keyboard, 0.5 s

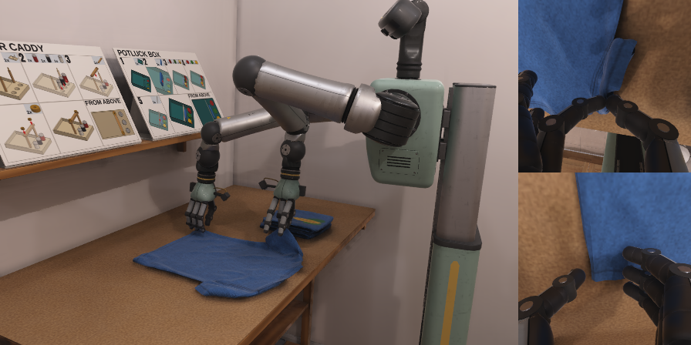R -170 525 1497, -7 100 1, -47 -2 -88, 41, tips 0 -31 144, 23 28 146, 0 28 147, -23 28 147. L 95 479 1368, -7 99 -13, 46 14 87, 0, tips 0 11 144, 23 -78 145, 0 -6 144, -23 -77 145. Base. Camera 1363, 1 22 97, 100 -4 0

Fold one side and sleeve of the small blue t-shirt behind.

R> d2 f4 w1 thumb 0 2 0 index 0 -1 0 middle 0 1 0 ring 0 0 -1
